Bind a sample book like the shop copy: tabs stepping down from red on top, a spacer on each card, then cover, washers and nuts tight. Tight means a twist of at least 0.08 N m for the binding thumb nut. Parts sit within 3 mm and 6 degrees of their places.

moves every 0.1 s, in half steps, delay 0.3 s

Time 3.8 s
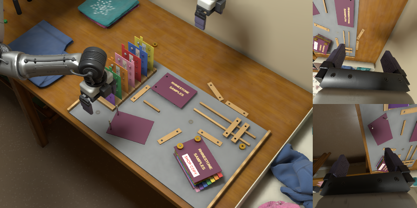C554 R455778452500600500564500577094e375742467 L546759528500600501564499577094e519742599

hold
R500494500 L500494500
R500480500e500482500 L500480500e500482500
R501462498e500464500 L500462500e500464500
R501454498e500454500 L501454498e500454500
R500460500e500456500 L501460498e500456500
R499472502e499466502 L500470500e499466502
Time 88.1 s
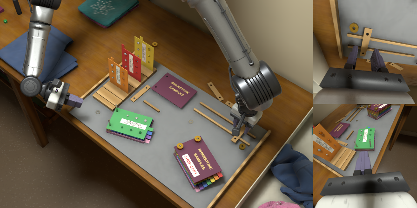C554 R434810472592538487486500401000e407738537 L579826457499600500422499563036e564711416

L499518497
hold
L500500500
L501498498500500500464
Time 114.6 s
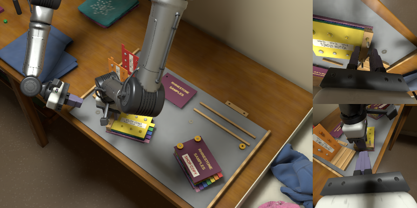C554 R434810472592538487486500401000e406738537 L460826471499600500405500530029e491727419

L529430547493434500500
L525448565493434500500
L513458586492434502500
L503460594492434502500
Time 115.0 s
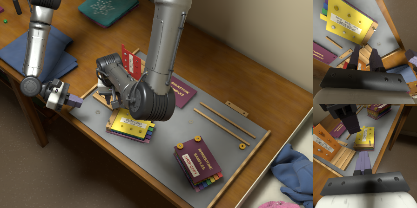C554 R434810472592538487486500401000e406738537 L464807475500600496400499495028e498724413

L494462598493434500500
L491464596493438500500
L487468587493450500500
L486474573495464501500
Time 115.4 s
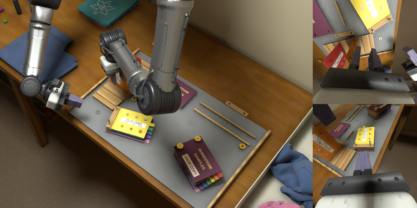C554 R434810472592538487486500401000e406738537 L466797493502599490414497449024e502734424

L487480550497480501500e482516552
L493488533
L495494516500498500500
hold
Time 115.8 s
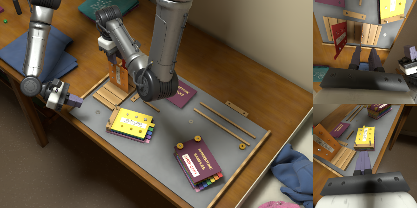C554 R434810472592538487486500401000e406738537 L464791510505599487436494424024e501743443

hold
hold
hold
hold
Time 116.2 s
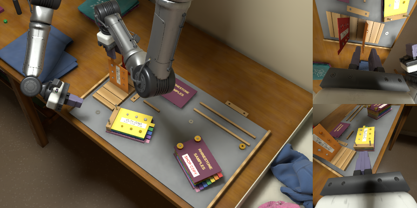C554 R434810472592538487486500401000e406739538 L463790513506599487437494422024e499744447

hold
L503508499
L504520498
L506536497501498498500
L507550495
L508560493
L508562491500498500476
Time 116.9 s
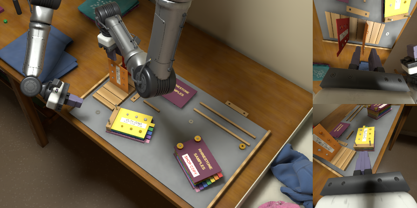C554 R434810472592538487486500401000e406739538 L463793513506599487437494422024e499744447

L505550491
L501532494
L499514497
L500504500
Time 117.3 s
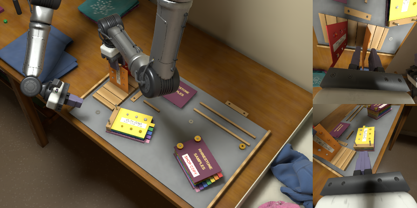C554 R434810472592538487486500401000e406739538 L465805511507599488438494421024e502745448

hold
hold
hold
hold
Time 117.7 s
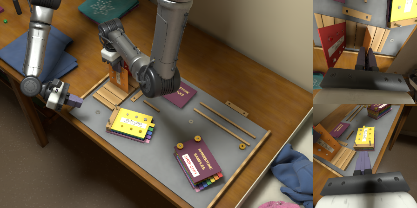C554 R434810472592538487486500401000e406739538 L465808511507599488438494421002e503745448

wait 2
L502480501
L503458502502500501500
L505438496502508508500e497490473
L507428488503518515500
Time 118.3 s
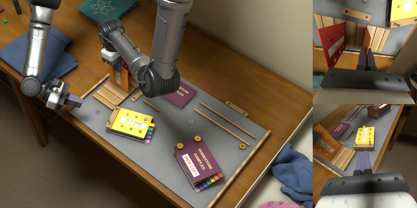C554 R434810472592538487486500401000e406739538 L465808511506599487437494422001e502745448

L510434467504530530500
L515448451504542541500
L521470436503546550500
L524488431504546553500
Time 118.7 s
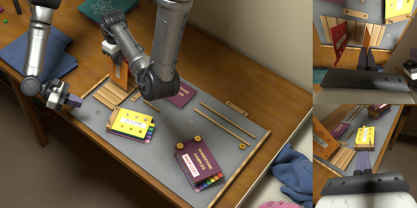C554 R434810472592538487486500401000e406738537 L466796510499599488433491426001e502743443

L528506428502542557500e565438404
L529518426498538559500e573440422
L530528427493534560500e593450447
L533532431489532558500e604462472
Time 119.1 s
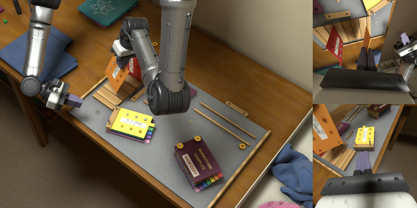C554 R434810472592538487486500401000e406738538 L470789498463593497420467449001e511734422

L537538436485528558500e584474491
L536542438481524556500e550488501
L535548439479524557500e519504511
L532550440475524559500e505520524
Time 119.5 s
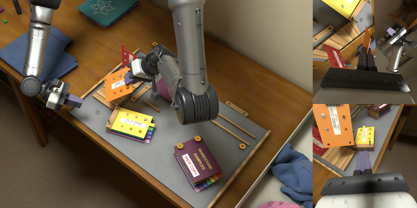C554 R434810472592538487486500401000e406739538 L475794483428569508432433471001e529723410

L530550448475520550500e505530535
L525550457481514537500e500534539
L516544472487510523500
L506534485
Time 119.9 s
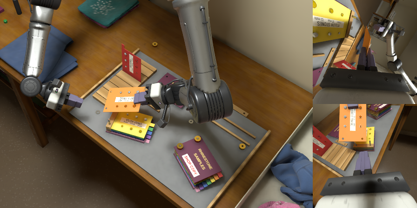C554 R434810472592538487486500401000e406738537 L483804469408536514463407494001e535723412

L502522497
hold
hold
hold
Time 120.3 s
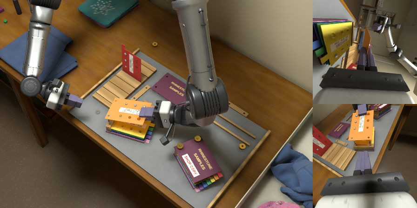C554 R434810472592538487486500401000e406739538 L487813463404520519481402506001e534729419

hold
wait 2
L499504497
L498510496
L498518496
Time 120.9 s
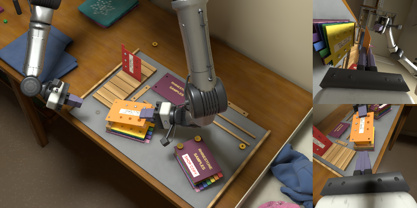C554 R434810472592538487486500401000e406739538 L487814463404520519481402506001e534730420

L499522497
L498522499498500496500
L497522501496500491500
L495518501497500489500
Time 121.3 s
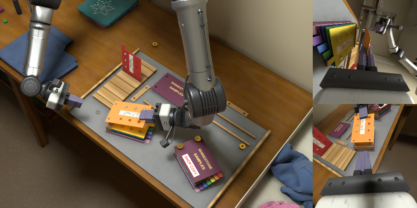C554 R434810472592538487486500401000e406739538 L486816462404520519481402506001e533731421

L496514502498500492500
L497506501
hold
hold
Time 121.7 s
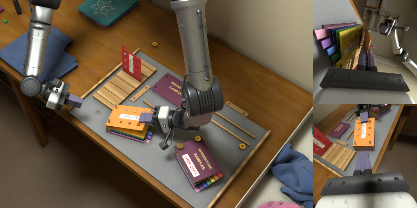C554 R434810472592538487486500401000e406739538 L486821462405525519476403507001e532733423

L500500500500500500540
L500500500500500500540
L500500500500500500540
L500500500500500500537
hold
